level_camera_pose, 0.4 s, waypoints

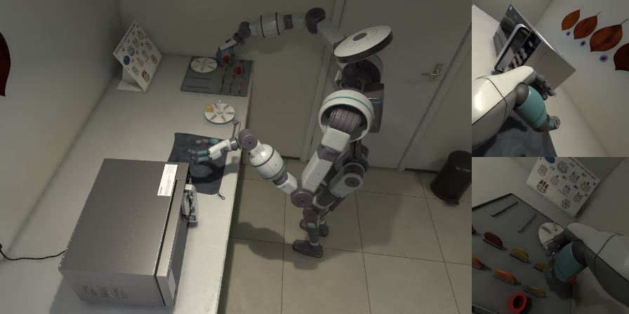R -43 1368 2149, 0 100 -1, -99 0 12, 31, tips 21 32 154, 34 83 154, 9 84 154. L -169 1248 1213, -90 26 36, 37 0 93, 56, tips 21 -20 153, 34 -96 154, 9 -96 154. Base. Camera 1439, 1 73 68, 100 -2 0
R489842787500600499401500512031t500500500i500500500m500500500 L458812553410526536537500593056t500500500i500500500m500500500 B500500500

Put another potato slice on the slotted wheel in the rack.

R490844787500600500401500512025t500506499i500497500m500497500 Lt500499500
